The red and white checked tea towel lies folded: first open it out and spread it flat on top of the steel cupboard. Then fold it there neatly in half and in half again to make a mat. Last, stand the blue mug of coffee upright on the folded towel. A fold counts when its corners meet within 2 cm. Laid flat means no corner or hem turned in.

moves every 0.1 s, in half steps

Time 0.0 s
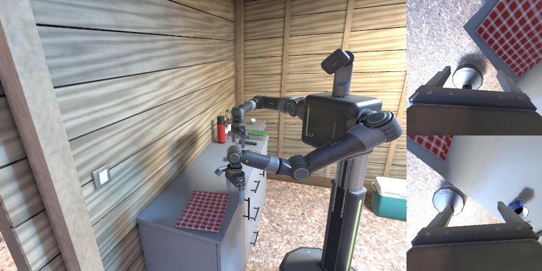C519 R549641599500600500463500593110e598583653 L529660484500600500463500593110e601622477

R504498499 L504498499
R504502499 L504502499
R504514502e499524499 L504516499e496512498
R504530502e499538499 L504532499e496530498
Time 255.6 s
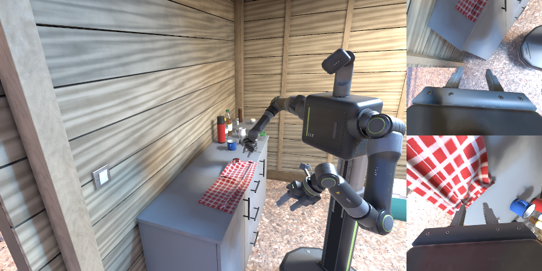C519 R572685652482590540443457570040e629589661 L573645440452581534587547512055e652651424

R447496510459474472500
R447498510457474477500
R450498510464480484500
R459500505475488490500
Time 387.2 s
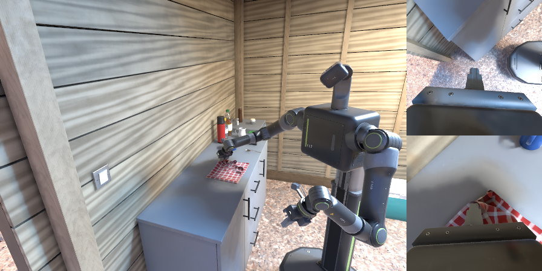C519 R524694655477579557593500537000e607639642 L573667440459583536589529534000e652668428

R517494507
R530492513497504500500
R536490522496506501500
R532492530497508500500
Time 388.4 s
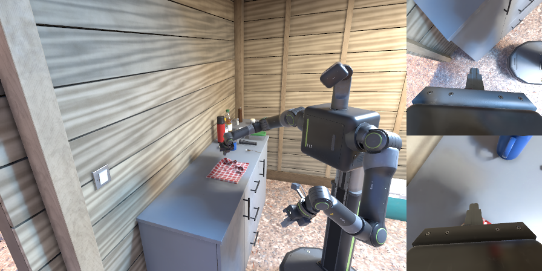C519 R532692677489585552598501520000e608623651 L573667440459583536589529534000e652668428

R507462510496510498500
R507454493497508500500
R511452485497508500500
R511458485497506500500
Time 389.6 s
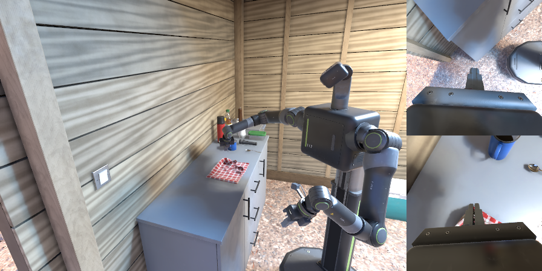C519 R534681670496589546598496518009e607612654 L573667440459583536589529534000e652668427

R510506451480462469500
R509506457480456469500
R510506461480452469500
R509506462480452472500
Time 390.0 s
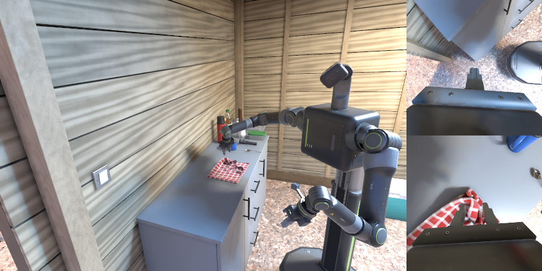C519 R536683660505594533584479550040e604615653 L573667440459584536589529534000e652668428

R509504465480452475500
R509504465479450476500
R509504462477450478500
R509504462476450479500
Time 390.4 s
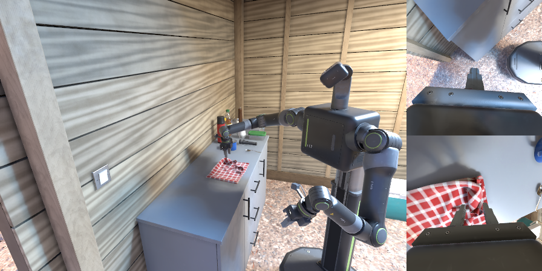C519 R537684652513597520554476581040e602618651 L573667440459583536589529534000e652668428

R509504462474450480500
R509506459473450482500
R509506457470454484500
R511506452474464489500
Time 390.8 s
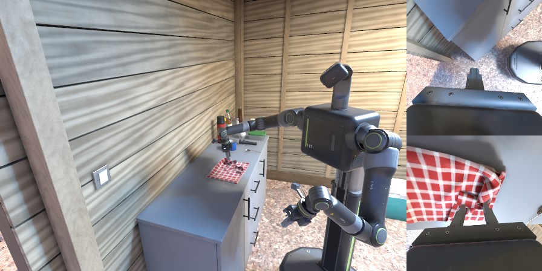C519 R539686643522598505517491598040e599623648 L573667440459583536589529534000e652668428

R509506454481476491500
R507502472490488495500
R505498490
R504498499500500500500
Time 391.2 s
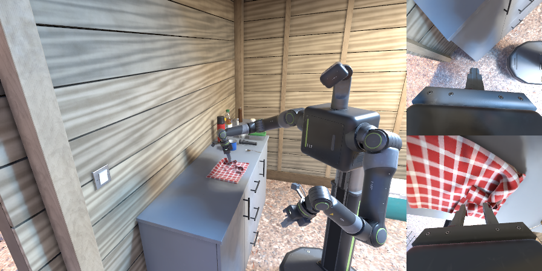C519 R540687636525597499505500600040e598626646 L573667440459583537589529534000e652668428

hold
R503500500501502504500
R506508497507514520500
R509518495514528536500
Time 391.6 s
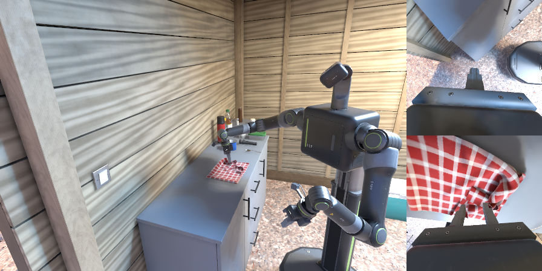C519 R540689636519598500510498599040e601624648 L573667440459584537589529534000e652668428

R512518492515532546500
R512516492513532547500
R509518492509532546500
R508518490503528543500
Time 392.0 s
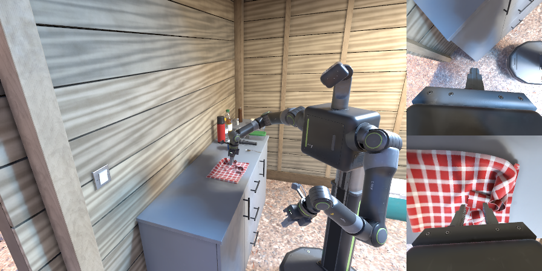C519 R542693635486598510535496593040e614616656 L573667440459583537589529534000e652668428

R505510493500516527500
R503502497500506508500
hold
hold
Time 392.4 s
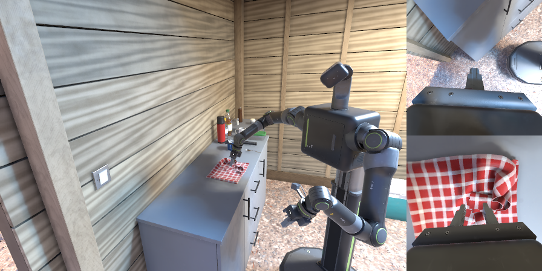C519 R542695634475596512543500590040e617615657 L573667440459583537589529534000e651668428

R504508510
R503516521
R503520519
R504522510
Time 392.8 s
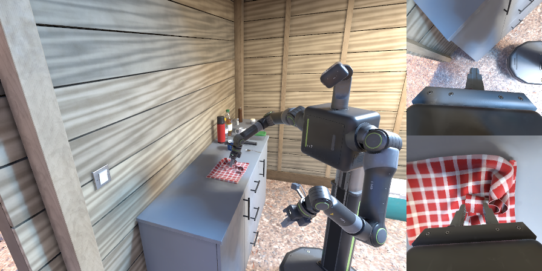C519 R542698637475596512543500590040e619617656 L573667440459583537589529534000e651668428

R503520503
R503516500
R501508499
hold
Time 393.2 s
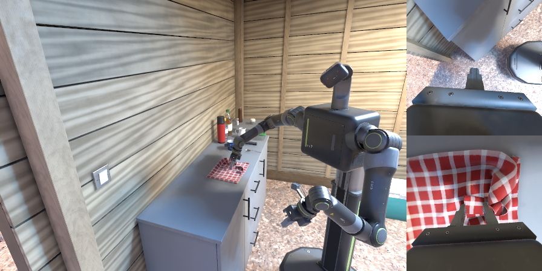C519 R542702638475596512543500590040e620622655 L573667440459583537589529534000e651668428

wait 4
R503500500
hold
hold
hold
R503500500500500500490
R503500500500500500490
R503500500500500500490
hold
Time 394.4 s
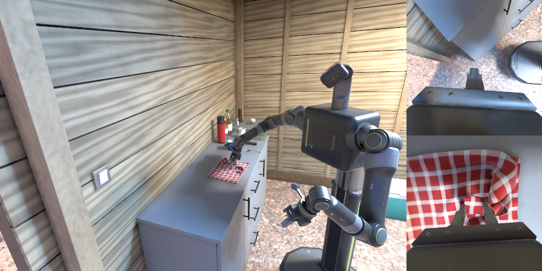C519 R542702638475596512542500591033e620622655 L573667440459583537589529534000e651668428

hold
R501500499501500501490
R503500500501500501490
R503500500500500500490
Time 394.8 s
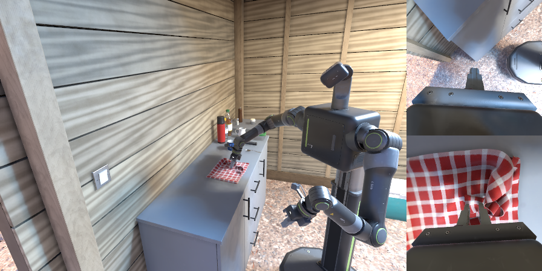C519 R542702638475596512542500591020e620622655 L573667440459583537589529534000e651668428

R503500500500500500490
R503500500500500500490
hold
R503500500500500500494
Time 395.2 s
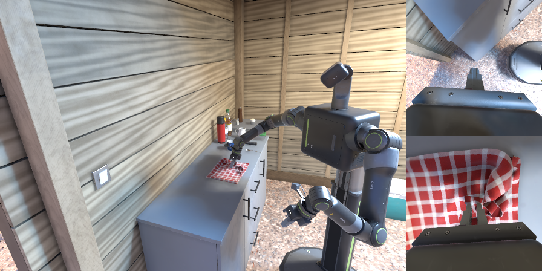C519 R542702638475596512542500591011e620622655 L573667440459583537589529534000e651668428

R503500500500500500494
R503500500500500500494
hold
hold
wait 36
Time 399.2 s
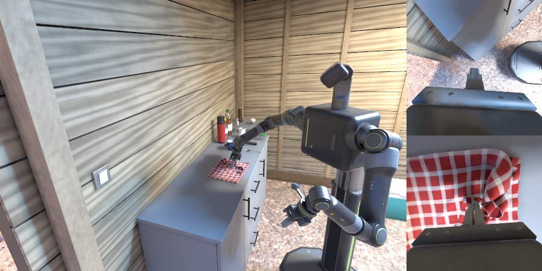C519 R542702638475596512542500591002e620622655 L573667440459583537589529534000e651668428

R504488499
R507476499500498500500
R517474498500486497500
R527476494502472493500
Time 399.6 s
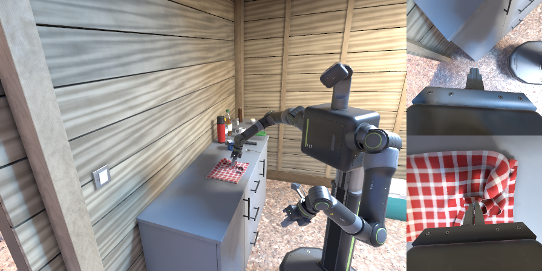C519 R544698638476596510535499594002e620616657 L573667440459583537589529534000e651668428

R530480494500464492500
R530486497500462492500
R528488499500464492500
R526490498499464493500
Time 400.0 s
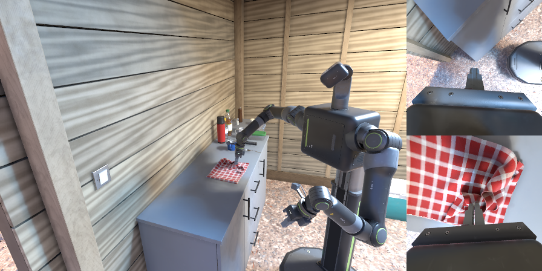C519 R550695637480598504507497600002e619604659 L573667440459583536589529534000e651668428

R524492503500462494500
R524494505500462494500
R524494505499462496500
R524496508497464497500
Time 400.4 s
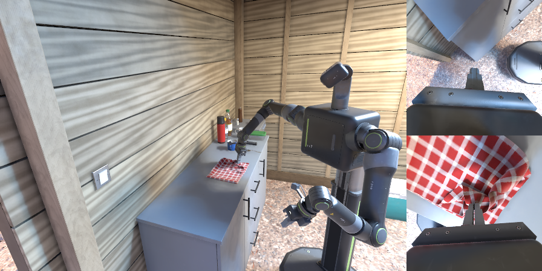C519 R555695638483599498478498597002e618595660 L573667440459583537589529534000e651668428

R522498510497464497500
R522498510499462496500
R521498511497462497500
R519498512497462497500
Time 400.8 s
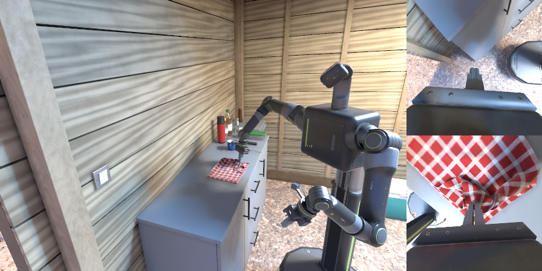C519 R558695641487599492454501589002e616589660 L573667440459583537589529534000e651668428

R519500515496462498500
R518500516497462500500
R516502518497462500500
R516504521496462501500
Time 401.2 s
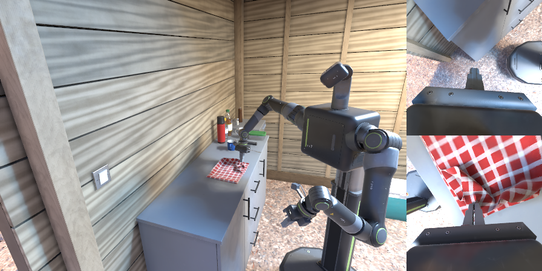C519 R562696645491599486428504569002e617588660 L573667440459583537589529534000e651668428

R514504525496462501500
R516506526496462501500
R513506523496468501500
R509504522497476503500
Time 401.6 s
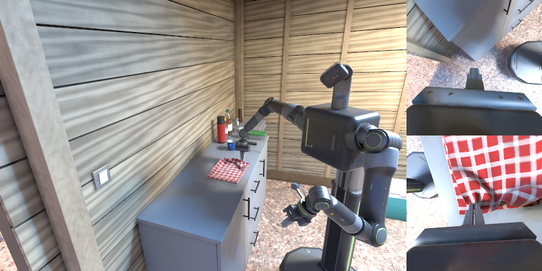C519 R564698651495598480413505548002e620592660 L573667440459583536589529534000e651668428

R505502512499488501500
R504498502500496500500
hold
hold
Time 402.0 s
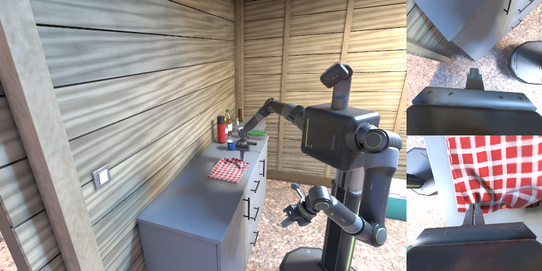C519 R565698652495598480411505545002e620593660 L573667440459583537589529534000e651668428

R503498500
hold
R499490496494500503500
R493480493486500505500
R488474489481500506500
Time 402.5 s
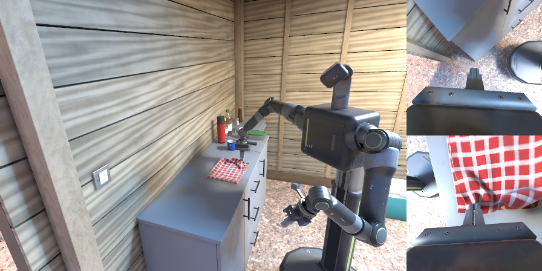C519 R564696651493596474411506545002e620592660 L573667440459583536589529534000e651668428

R485472486478500509500
R482472484475500509500
R481474482475500509500
R480476481475500509500
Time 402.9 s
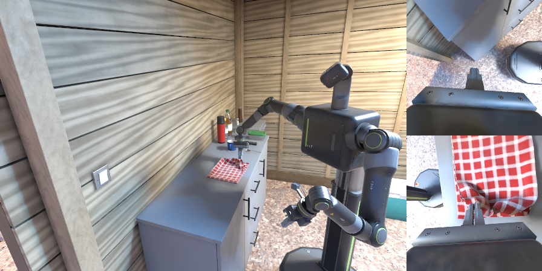C519 R559691648488590458410508544002e619591660 L573667440459583537589529534000e651668428

R480478481477500507500
R484482482480500507500
R488486484484500506500
R495492491490500504500
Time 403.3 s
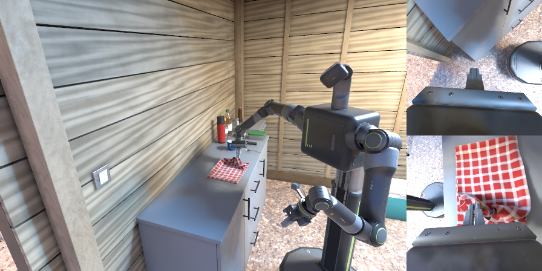C519 R555687644483582445410510542002e620596660 L573667440459583537589529534000e651668428

hold
hold
hold
hold
R488500492506508489500
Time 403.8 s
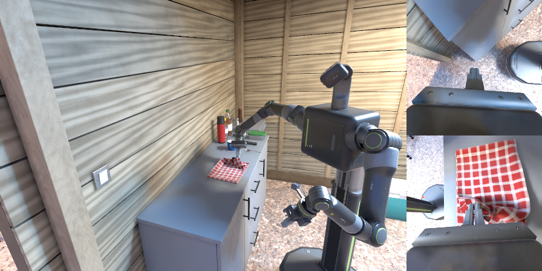C519 R554687644483580443410510542002e620597660 L573667440459583536589529534000e651668427

R471504486512516478500
R464504484518522473500
R467504487520524471500
R471506489521526473500
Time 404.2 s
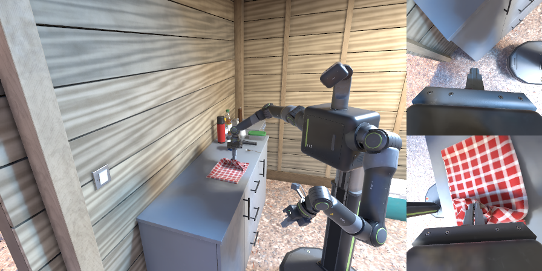C519 R547688641492589455420521557002e615603658 L573667440459584536589529534000e651668428

R474506489524526473500
R474506489525528474500
R476508489524528476500
R478510488525528477500
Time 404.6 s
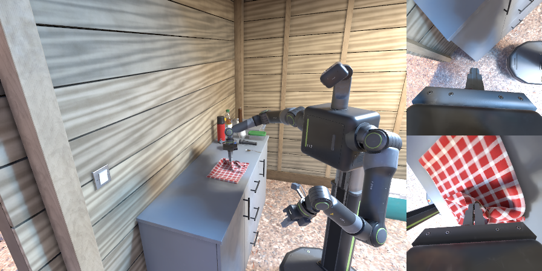C519 R541690639502596471437524574002e608614654 L573667440459583536589529534000e651668428

R478512488527528479500
R478512488527528479500
R476514489528528480500
R475518487528528483500
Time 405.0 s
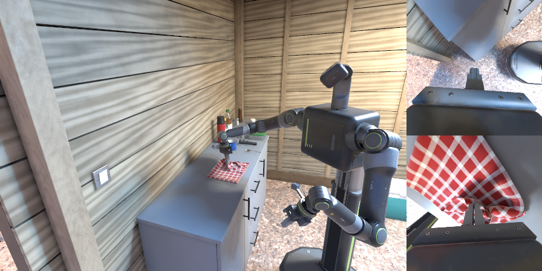C519 R535694636516598491461515591002e599628645 L573667440459584536589529534000e652668428

R474518486528526486500
R477516486525520489500
R482514489519516491500
R492508494
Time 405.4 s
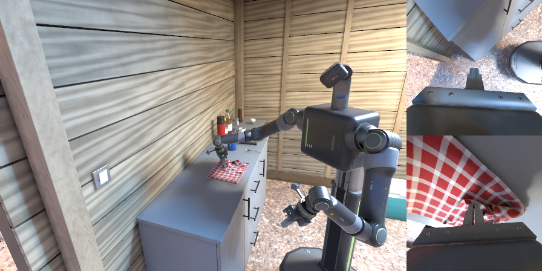C519 R529698633525597505477501597002e589638633 L573667440459584536589529534000e652668428

hold
hold
R504498499500500500500
hold
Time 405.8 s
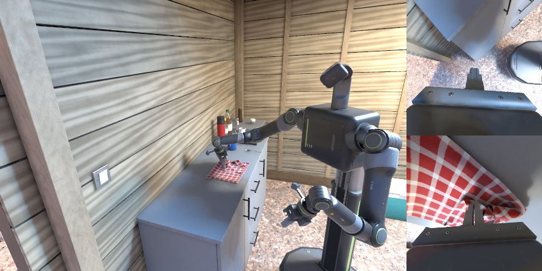C519 R529698633525597506478500598002e588639632 L573667440459583536589529534000e652668428

hold
R493498498503500497500
R479498500503500492500
R473498500502500490500
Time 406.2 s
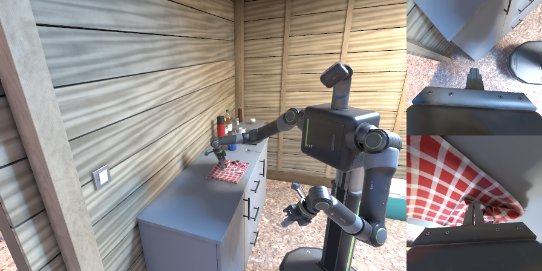C519 R526698633528596507478500598002e584639629 L573667440459583536589529534000e652668428

R475500499502500490500
R483500499502500493500
hold
hold
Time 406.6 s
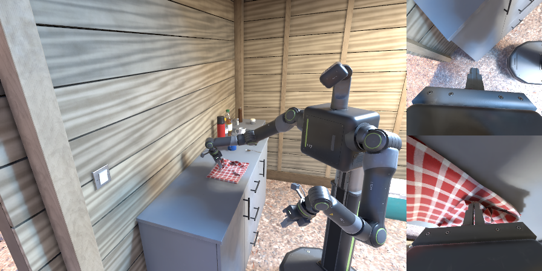C519 R522699633534594507478500598002e576638622 L573667440459583537589529534000e652668428

R506496500
hold
hold
R502496496
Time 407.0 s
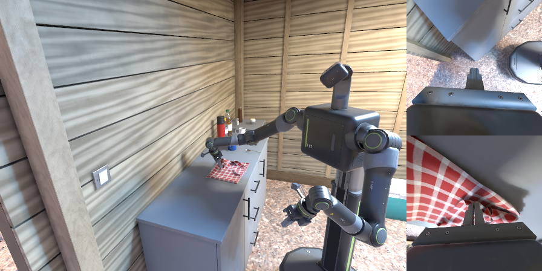C519 R522699633533594507478500598002e577639622 L573667440459583537589529534000e652668428

hold
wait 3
R504498499500500500538
hold
hold
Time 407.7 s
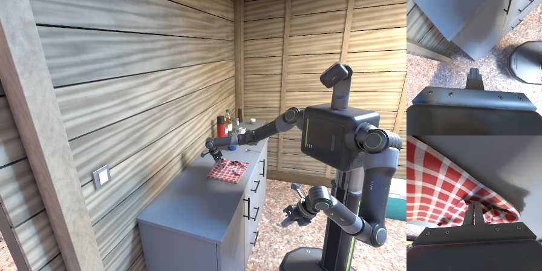C519 R522699633533594507478500598002e577639622 L573667440459583536589529534000e652668428

hold
hold
hold
hold
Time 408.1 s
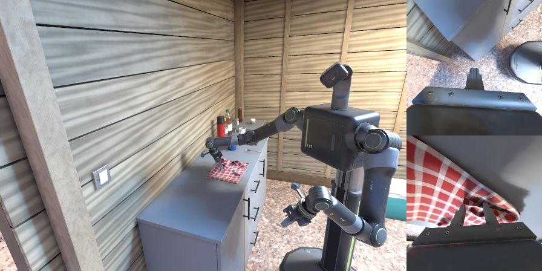C519 R522699633533594507478500598040e577639622 L573667440459583537589529534000e652668428

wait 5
R501494499
R496484498
R493472498
R497460500
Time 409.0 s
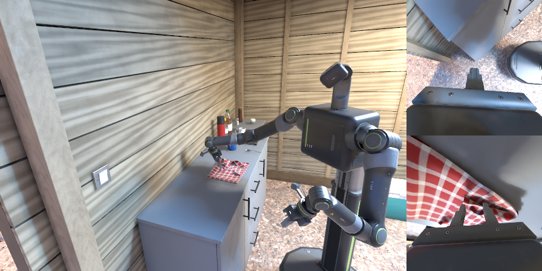C519 R521697633534594507478500598040e575637622 L573667440459583537589529534000e652668428

R507456502
R534462507500500503500
R557474513
R571488516500498503500
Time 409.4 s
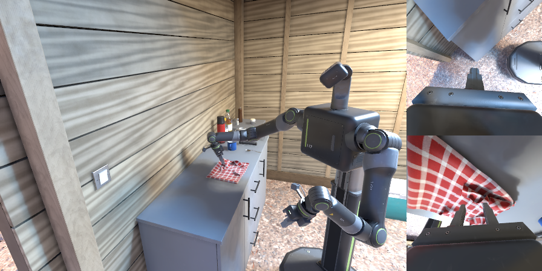C519 R525689634532594508478499598040e583635631 L573667440459583537589529534000e652668428

R579498515498498504500
R581502515497500506500
R579504515497500506500
R579504515498500504500
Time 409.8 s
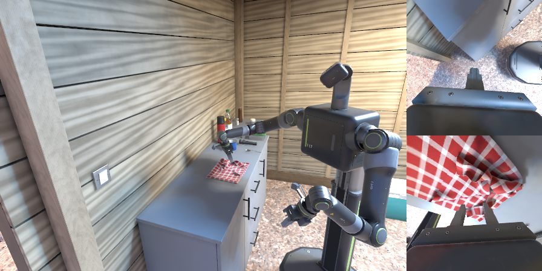C519 R541689638529595508477499597040e600627646 L573667440459583537589529534000e652668428

R577504514498500504500
R570506512
R560510510497500503500
R546516507
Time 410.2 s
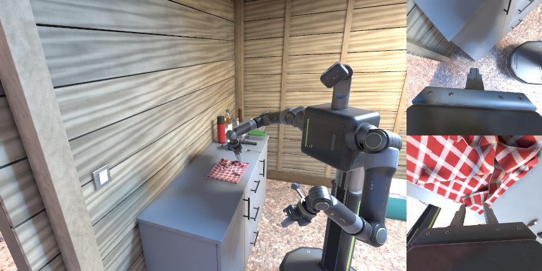C519 R558691641526596507476500597040e611614655 L573667440459583537589529534000e652668428

R534516505
R517510504
R507502502
hold
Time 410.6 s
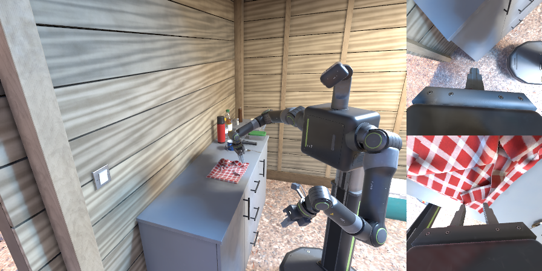C519 R563694642526596506476500597040e614613656 L573667440459583536589529534000e651668428

hold
R503496497500520508506
R503494497499542517500
R503494497498550518500
